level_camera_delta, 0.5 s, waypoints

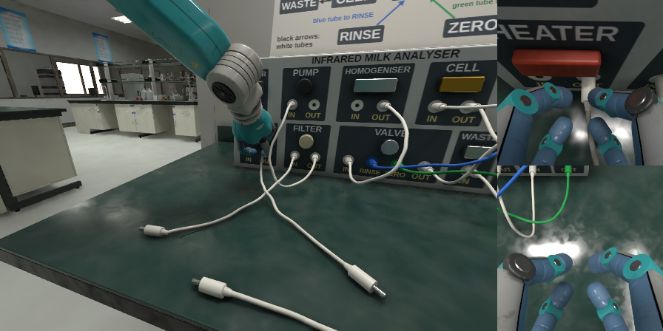R 469 -31 137, 18 82 54, 49 40 -77, 22, tips 0 -18 123, 18 0 123, 0 18 123, -18 0 123. L 27 120 493, 22 69 69, 82 -52 25, 23, tips 0 18 123, 18 0 123, 0 -18 123, -19 0 123. Base. Head 19 19. Camera 197, 0 33 95, 100 0 0

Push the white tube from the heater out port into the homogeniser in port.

R500500500500500500501t500500500i500500500m500500500r500500500 L494489496500500500501t500500500i500500500m500500500r501500500
